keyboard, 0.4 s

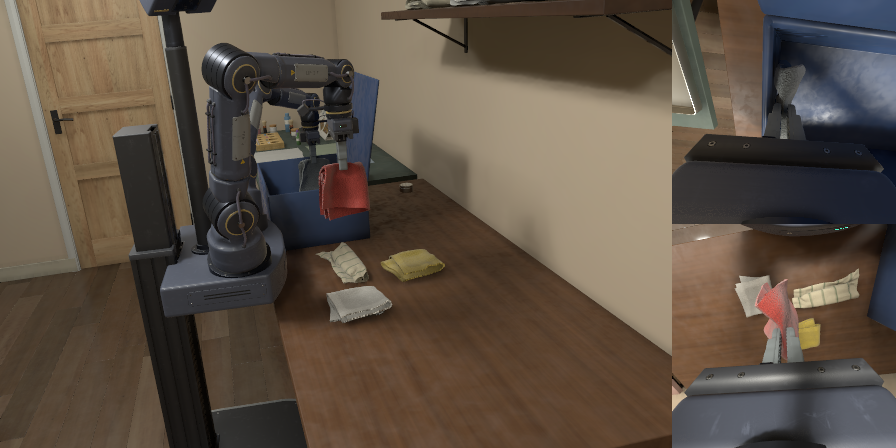R -12 361 1467, 0 100 0, -15 0 99, 8. L -130 530 2265, -1 100 3, 22 3 -98, 8. Base. Camera 711, -3 33 94, 100 8 0

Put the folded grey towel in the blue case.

R> x2 L> d2 f12 s11 i5 j1 x2
